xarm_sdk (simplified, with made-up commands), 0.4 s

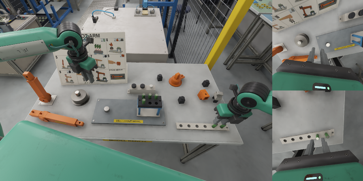R 475 -273 71, 0 0 -100, 26 -97 0, 27. L 448 347 193, 0 0 -100, -18 -98 0, 20. Base. Head 17 52. Camera 126 22 623, 59 18 -79, 29 -96 0
right.set_servo_cartesian([475.1, -273.5, 71.2, -179.8, 0.0, 15.0])
right.set_gripper_position(205)
left.set_servo_cartesian([448.0, 346.8, 192.8, 179.8, -0.3, -10.3])
left.set_gripper_position(151)
base.move(0.0, 0.0, 0.0)
head.move(17.0, 51.9)

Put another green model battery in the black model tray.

right.set_servo_cartesian([476.1, -273.3, 38.8, -180.3, 0.1, 15.0])
left.set_servo_cartesian([448.1, 346.9, 192.7, 179.8, -0.3, -10.3])
head.move(16.9, 51.9)
